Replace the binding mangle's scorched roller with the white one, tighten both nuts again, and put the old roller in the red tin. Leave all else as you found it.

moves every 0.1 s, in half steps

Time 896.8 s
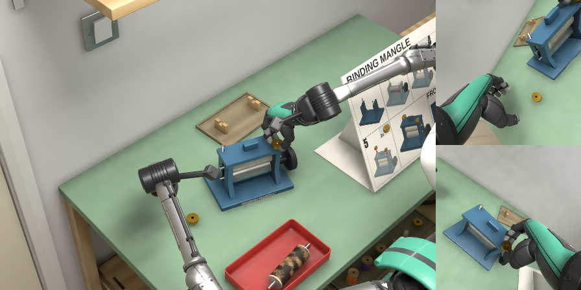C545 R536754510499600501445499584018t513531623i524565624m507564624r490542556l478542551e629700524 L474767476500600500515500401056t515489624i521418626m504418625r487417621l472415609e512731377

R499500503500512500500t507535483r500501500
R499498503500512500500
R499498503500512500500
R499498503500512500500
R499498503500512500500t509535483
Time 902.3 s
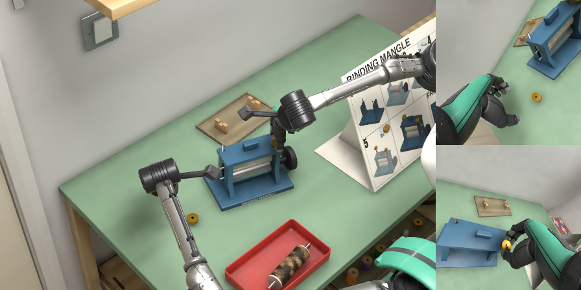C545 R536754510499600501500499600017t514531623i523565624m505562623r490543556l478542551e617700514 L475767476500600500515500401056t515489624i521418626m504418625r487417621l472415609e512731377

R498498501500514500500
R498498501500512500500
R497498502500512500500
R497498502499514503500
R497498502499514503500
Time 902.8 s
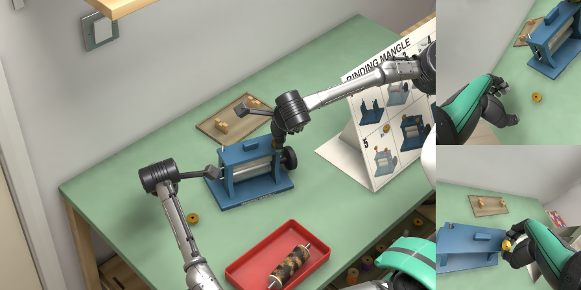C545 R536754510499600501510500600017t514531623i523564624m505562623r490543556l478542551e615701512 L475767476500600500515500401056t515489624i521418626m504418625r487417621l472415609e512731377

R497500502500514500500
R497500502500514500500
R497498502500514500500
R497498502500512500500
R497498502500512500500i497481492m500488495
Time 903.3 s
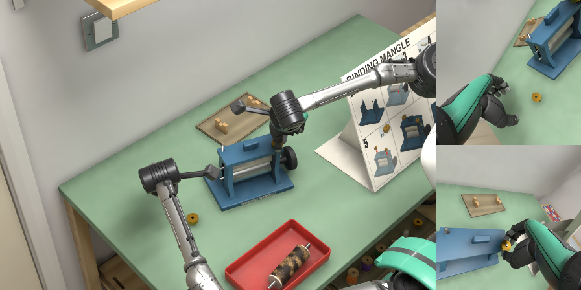C545 R536754510500600501519499598017t514531623i523565624m505562623r490543556l478542551e613701510 L475767476500600500515500401056t515489624i521418626m504418625r487417621l472415609e512731377

hold
R497500502499506503500
hold
hold
R495498503500506500500e493512500
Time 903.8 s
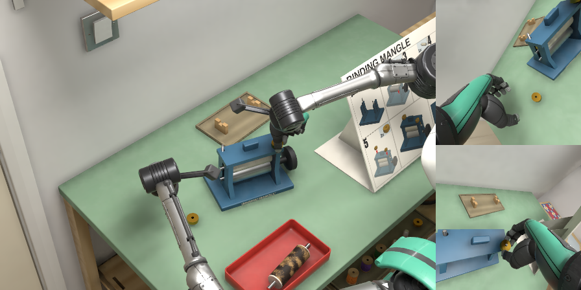C545 R537754510499600500522500598016t514532623i522566624m505560623r490543556l478542551e613702510 L475766476500600500515500401056t515489624i521418626m504418625r487417621l472415609e512731378

R493500504500510500500m501491496
R493500504500514500500e485520495
R495500503501514502500
R492500503501514502500
R492500503501514502500
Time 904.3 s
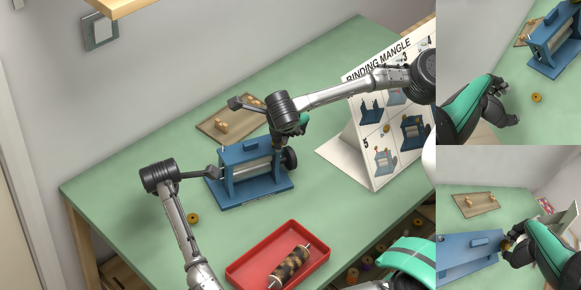C545 R537754509499600501532499595015t514532623i520566624m506559623r490543556l478542551e610705509 L475766476500600500515500401056t515489624i521418626m504418625r487417621l472415609e512731378

R492500505498512501500
R490500506498512501500
R490500506501512502500
R490500506501512502500t515534482i500479492m499494497
hold
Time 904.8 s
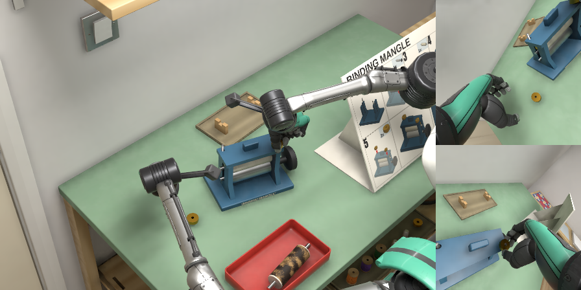C545 R537754509500600501540500592014t514533623i521566624m506558622r490543556l478542551e609706507 L475766476500600500515500401056t515489624i521418626m504418625r487417621l472415609e512731377

hold
Rt506532484i500482494m500491495
hold
hold
hold
R497502502500500500500
